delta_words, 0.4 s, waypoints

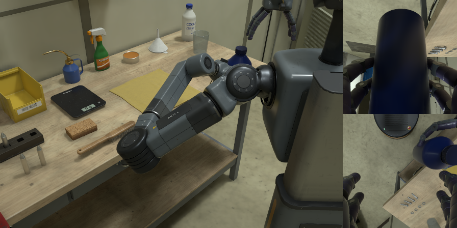R 414 534 1300, 0 100 0, -100 0 2, 151, tips 22 -87 176, 22 87 176, -22 87 176, -22 -87 176. L 289 705 1244, 67 50 55, -63 0 77, 93, tips 22 58 176, 22 -54 176, -22 -54 176, -22 56 175. Camera 1755, 1 59 81, 100 -1 0

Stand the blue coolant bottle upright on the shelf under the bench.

R near 1 L right 27 down 153 near 5 ccw 5 close 15t500470496i500543491m500541492r500456491
